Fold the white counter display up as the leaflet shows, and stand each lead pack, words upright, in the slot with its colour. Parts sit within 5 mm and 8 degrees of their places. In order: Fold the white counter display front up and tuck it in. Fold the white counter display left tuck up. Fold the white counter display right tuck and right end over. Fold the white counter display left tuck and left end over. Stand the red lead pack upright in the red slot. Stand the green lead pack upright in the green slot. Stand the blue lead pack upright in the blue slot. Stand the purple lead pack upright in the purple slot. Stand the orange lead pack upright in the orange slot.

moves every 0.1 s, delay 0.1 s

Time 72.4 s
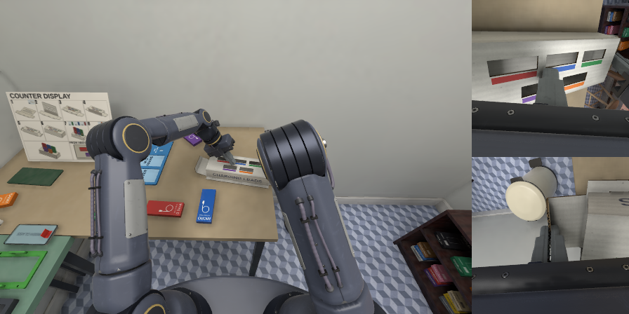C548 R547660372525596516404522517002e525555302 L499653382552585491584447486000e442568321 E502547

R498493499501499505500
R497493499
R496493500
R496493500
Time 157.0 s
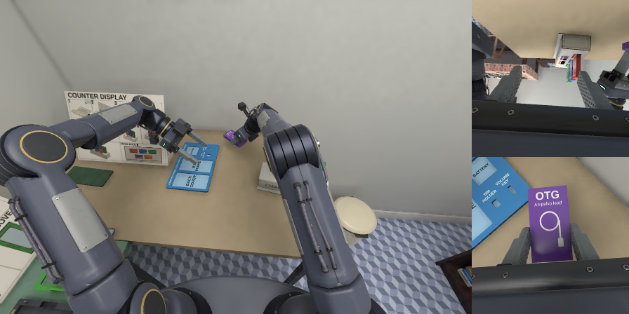C548 R501644408457582538566499575052e528564312 L471623366576561479527500596076e414562305 E502547

R488483465499488500500
R490485465500488500500
R491487463500489500500
R493490462499490500500
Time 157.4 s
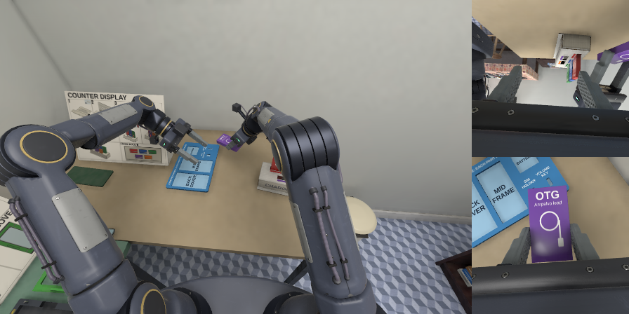C548 R496638393451582530552499586052e531555303 L471623366576561479527500596076e414562305 E502547

R495492461499490500500
R496493461500491500500
R496493462500491500500
R495493461499491500500
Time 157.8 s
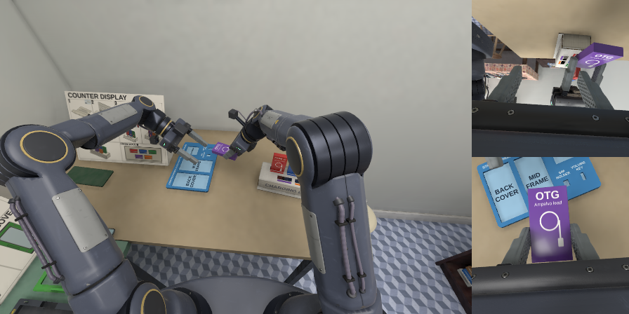C548 R493634377448582523539500592052e534547294 L471623366576561479527500596076e413562305 E502547

R496494461499491500500
R498494464500492500500
R499495477500494500500
R500498491
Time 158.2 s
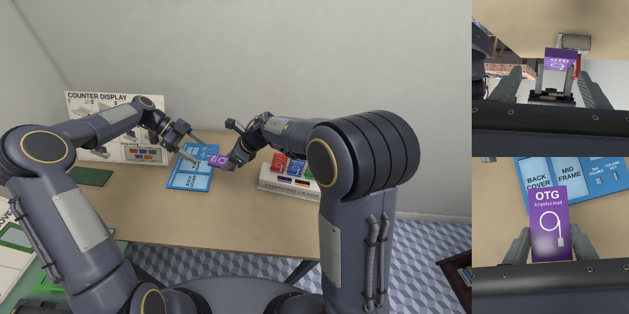C547 R491632361445582516527500596052e538541287 L471623366576561479527500596076e413562305 E502547

hold
hold
L508506496
L516513494500499500500
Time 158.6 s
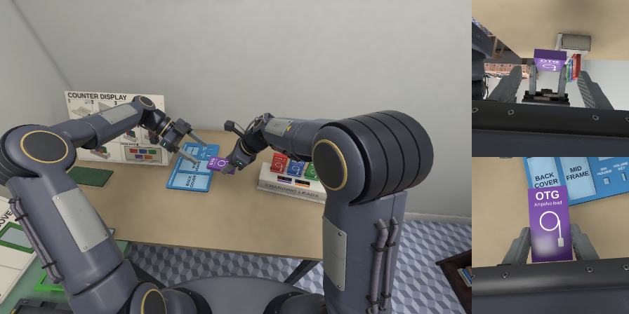C548 R491632361445582515526500597052e538542287 L472623366576562479527500596076e414562305 E502547

L520515494
L518513494
L515510495
L513508496
